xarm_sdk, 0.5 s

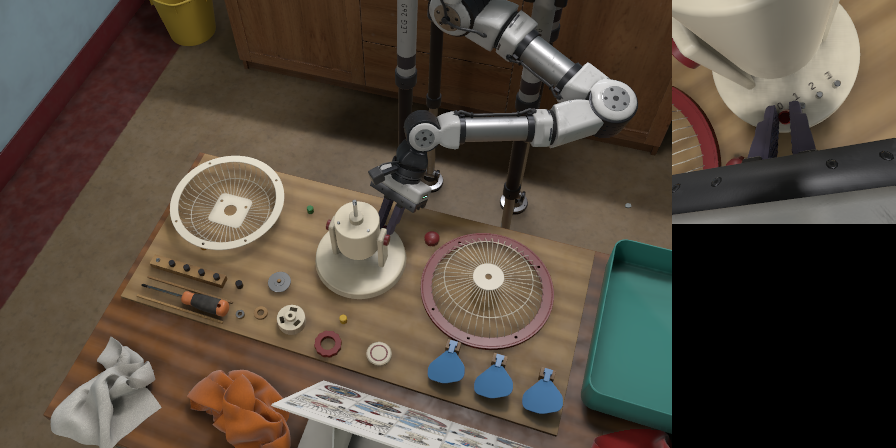R 641 -31 55, 50 -19 -85, -34 -94 0, 14. Base. Camera 1413 268 1297, -50 -27 -83, -36 93 -8
arm.set_servo_cartesian([640.9, -31.0, 55.3, 179.8, -32.2, -20.0])
arm.set_gripper_position(106)
base.move(0.0, 0.0, 0.0)

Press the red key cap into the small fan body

arm.set_servo_cartesian([641.8, -30.7, 54.2, 179.8, -32.2, -20.0])
arm.set_gripper_position(222)
